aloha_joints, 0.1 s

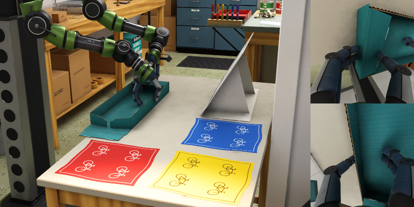R joints -28 3 72 -44 -32 -124, 541 -43 32, 25 0 -97, -97 -1 -25, 54, tips 0 -17 144, 12 54 146, -12 54 146. L joints 14 7 66 59 -94 69, 466 166 43, 0 -38 -93, 0 -93 38, 40, tips 0 42 145, 12 -15 146, -12 -15 146. Torso joints 785. Base. Camera 1118 -1645 621, -31 89 -34, 95 33 -1
[0.240, 0.117, 1.157, 1.036, -1.639, 1.196, 0.32, 0.000, 0.042, 0.145, 0.012, -0.015, 0.146, -0.012, -0.015, 0.146, -0.481, 0.056, 1.256, -0.772, -0.554, -2.162, 0.43, 0.000, -0.017, 0.144, 0.012, 0.054, 0.146, -0.012, 0.054, 0.146, 0.785, 0.000, 0.000, 0.000]

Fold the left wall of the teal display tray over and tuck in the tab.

[0.230, 0.117, 1.151, 1.023, -1.621, 1.199, 0.18, 0.000, 0.026, 0.145, 0.012, -0.015, 0.146, -0.012, -0.015, 0.146, -0.488, 0.045, 1.238, -0.865, -0.534, -2.062, 0.31, 0.000, -0.010, 0.141, 0.012, 0.055, 0.147, -0.012, 0.055, 0.147, 0.784, 0.000, 0.000, 0.000]
